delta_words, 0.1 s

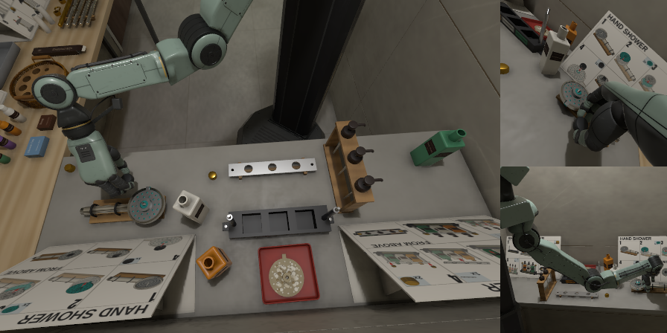R -381 599 223, -1 100 0, 25 0 -97, 26, tips 19 34 148, 31 79 150, 8 79 150, -13 50 70. Base. Camera 1468, -3 92 39, 100 3 0

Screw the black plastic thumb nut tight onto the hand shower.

R right 27 up 27 near 33 ccw 9 tipright 1 close 16t501512497i499494499m499494498r500501498 B500500500
